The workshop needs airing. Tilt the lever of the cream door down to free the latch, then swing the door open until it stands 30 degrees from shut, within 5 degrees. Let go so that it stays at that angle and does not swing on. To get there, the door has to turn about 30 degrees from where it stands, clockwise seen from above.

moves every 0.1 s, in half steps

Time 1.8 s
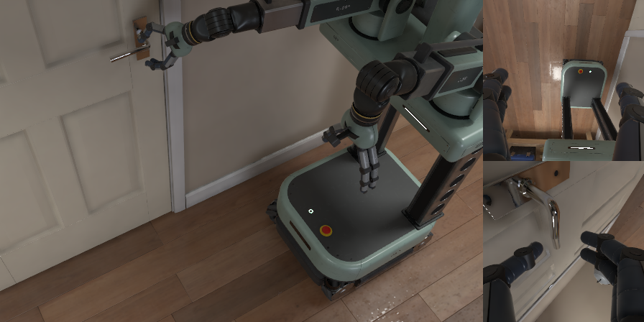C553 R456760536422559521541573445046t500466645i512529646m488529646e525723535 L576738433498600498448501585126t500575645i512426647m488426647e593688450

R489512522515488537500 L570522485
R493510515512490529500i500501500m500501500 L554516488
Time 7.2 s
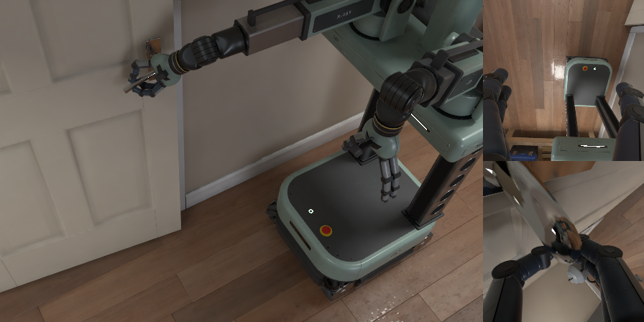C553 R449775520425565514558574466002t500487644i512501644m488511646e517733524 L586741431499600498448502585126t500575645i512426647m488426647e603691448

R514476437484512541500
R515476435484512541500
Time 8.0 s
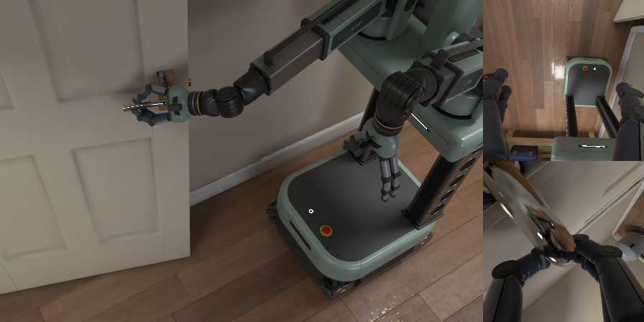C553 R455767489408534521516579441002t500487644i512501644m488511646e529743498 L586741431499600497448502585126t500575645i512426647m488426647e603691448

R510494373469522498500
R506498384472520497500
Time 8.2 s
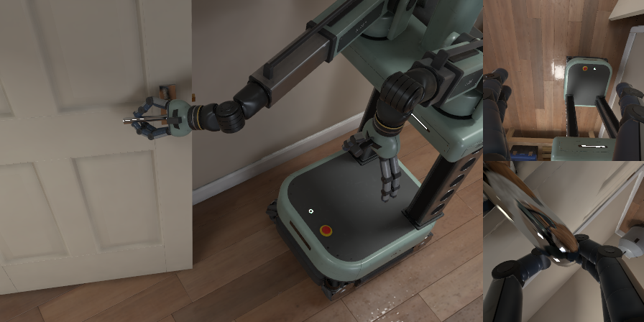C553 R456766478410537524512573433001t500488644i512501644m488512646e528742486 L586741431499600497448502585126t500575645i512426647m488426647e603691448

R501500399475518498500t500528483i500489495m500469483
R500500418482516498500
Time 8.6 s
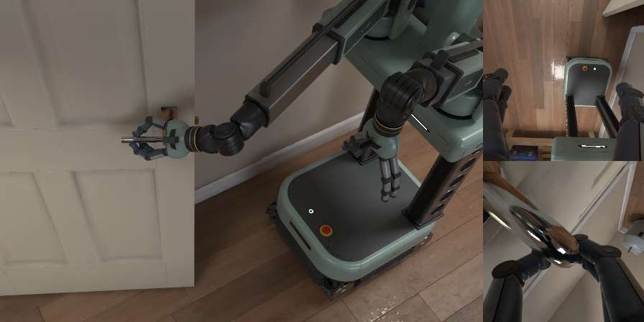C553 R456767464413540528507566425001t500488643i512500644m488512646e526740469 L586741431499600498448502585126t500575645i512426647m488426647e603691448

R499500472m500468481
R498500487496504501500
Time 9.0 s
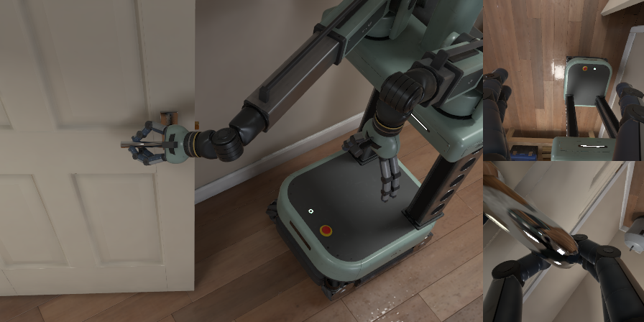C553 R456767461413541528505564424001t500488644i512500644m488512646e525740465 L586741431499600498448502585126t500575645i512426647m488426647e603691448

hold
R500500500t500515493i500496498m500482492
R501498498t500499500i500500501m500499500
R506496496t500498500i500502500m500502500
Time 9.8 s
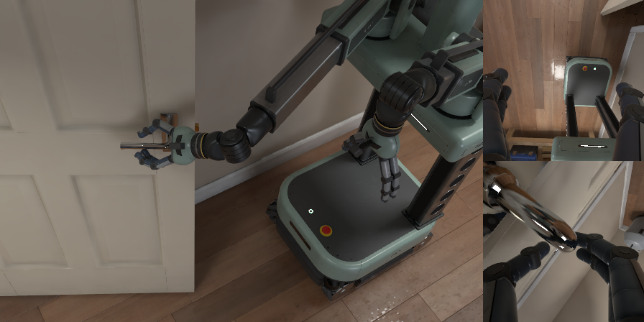C553 R462764458413541528505564423040t500469645i512522646m488528647e529738463 L586741431499600498448502585126t500575645i512426647m488426647e603691448

R566470452t500482500i500534499
R566470446t500493500i500516500
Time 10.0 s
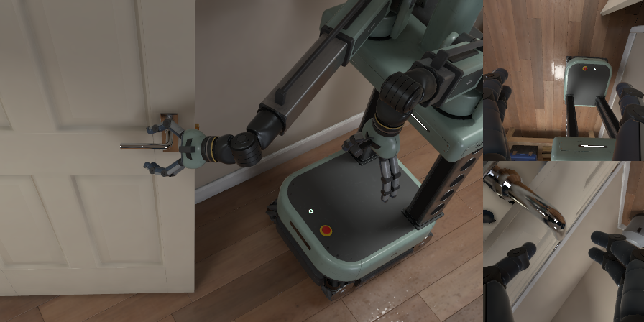C553 R468762454413541528505564423069t500457645i512544645m488541647e534736460 L586741431499600498448502585126t500575645i512426647m488426647e603691448

R562472447i500503501
R550478457i500497501
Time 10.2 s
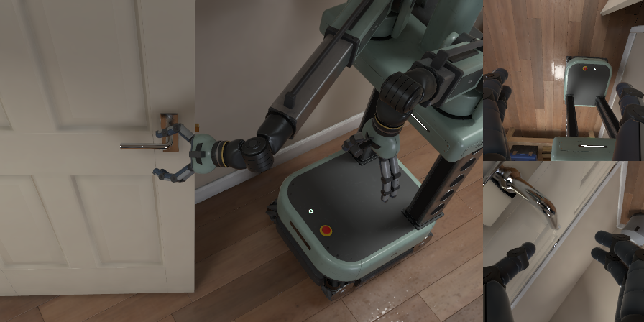C553 R473759449413541528505564423070t500456645i512545646m488543647e539734455 L586741431499600498448502585126t500575645i512426647m488426647e603691448

R537486472
R521492488
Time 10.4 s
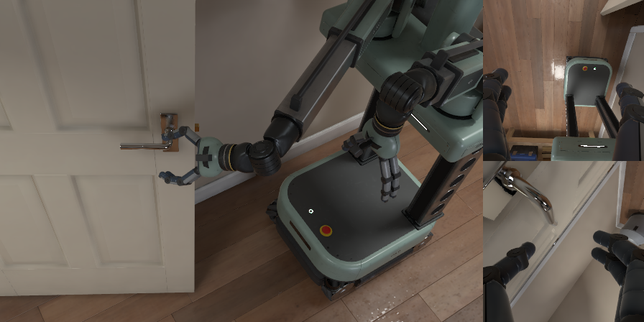C553 R476758447413541528505564423070t500456646i512543646m488543647e542733453 L586741431499600498448502585126t500575645i512426647m488426647e603691448

hold
hold
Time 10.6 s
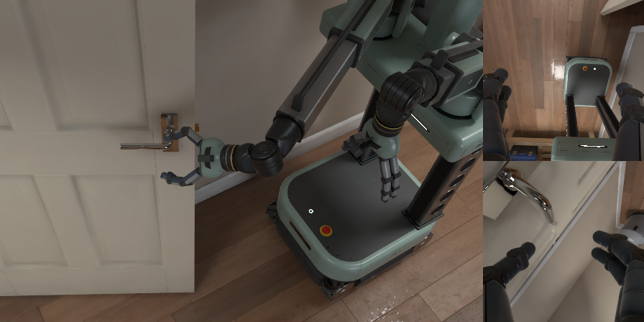C553 R477758446413541528505564423070t500456646i512543646m488543647e543733452 L586741431499600498448502585126t500575645i512426647m488426647e603691448

hold
hold
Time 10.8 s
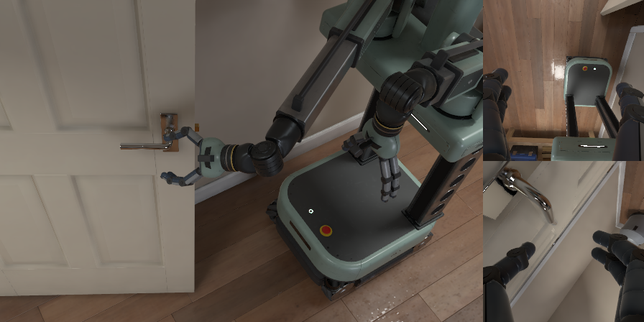C553 R477758446413541528505564423070t500456646i512543646m488543647e543733452 L586741431499600498448502585126t500575645i512426647m488426647e603691448

hold
hold
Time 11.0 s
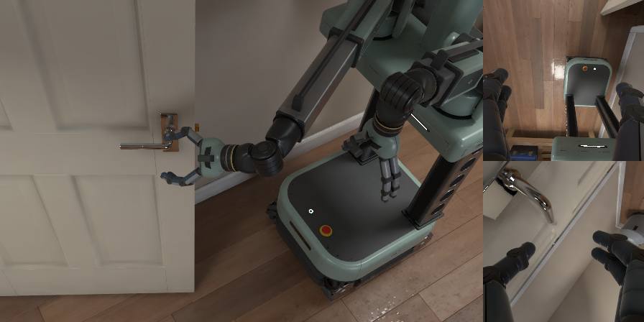C553 R477758446413541528505564423070t500456646i512543646m488543647e543733452 L586741431499600498448502585126t500575645i512426647m488426647e603691448

hold
hold
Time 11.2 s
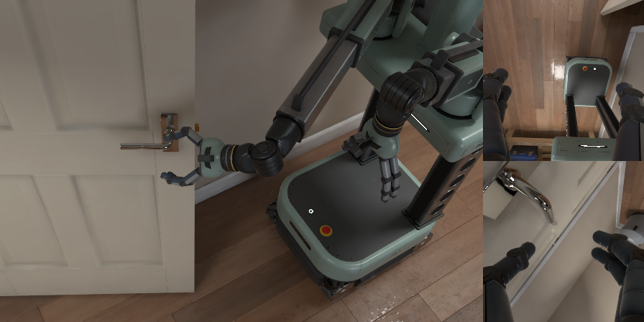C553 R477758446413541528505564423070t500456646i512543646m488543647e543733452 L586741431499600498448502585126t500575645i512426647m488426647e603691448

done
